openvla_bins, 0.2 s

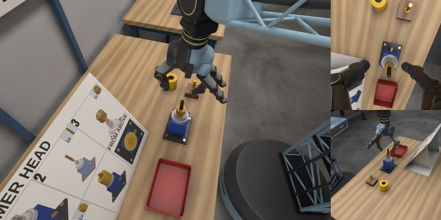R 49 -68 566, -9 50 86, 99 15 1, 68, tips 0 -47 175, 30 125 157, 0 44 178, -30 124 157. Camera 618, 2 -57 -82

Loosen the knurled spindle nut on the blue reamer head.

130 137 111 118 150 148 115 128 128 128 128 128 128 128 128 128 128 128 128
